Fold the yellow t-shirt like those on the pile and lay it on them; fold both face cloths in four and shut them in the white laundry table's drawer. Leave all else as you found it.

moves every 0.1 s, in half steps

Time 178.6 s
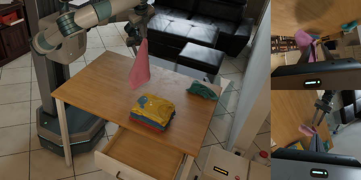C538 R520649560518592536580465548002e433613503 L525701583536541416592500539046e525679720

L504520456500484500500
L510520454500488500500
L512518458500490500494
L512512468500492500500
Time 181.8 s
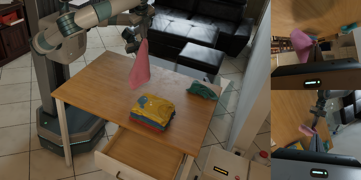C538 R520650560518592536580465549002e433613503 L527706574544541420588500548003e530684705

R499500498498490494500 L501494509506506501500
R498502497497484492500 L504492512508508502500
R499502496496480491500 L507490514509510503500
R498504494495474489500 L509490516512514504500
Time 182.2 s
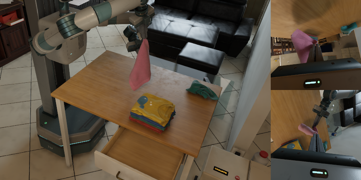C538 R520650559519591536574463557002e433615502 L528705575540545420590499544003e530681708

R500504493495472489500 L510488518512516504500
R499506491494468487500 L508486519514518503500
R499508488493464486500 L508484519515518504500
R499510488491462484500 L511482519517520503500
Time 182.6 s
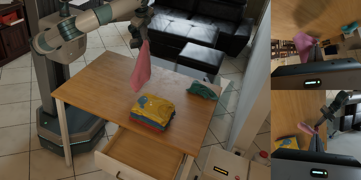C538 R520651558519591536560460570002e434617501 L530703578532552421593498536003e528674714

R499510488493460483500 L514480520518520505500e487442526
R499510488493458483500 L514478520518522505500
R499510488493458483500 L513476518518522505500
R499512488492458481500 L511476519518522505500
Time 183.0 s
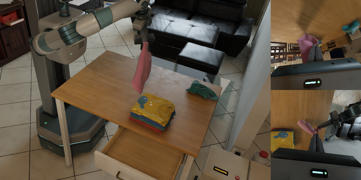C538 R521653556519591537538459583002e435620499 L533700582521560423597497525003e525665718

R501512487492458481500 L511476519518520505500
R501512487492458481500 L513476518518520505500
R499512488493458483500 L513476515518522505500
R499512488493458483500 L513476515518522505500
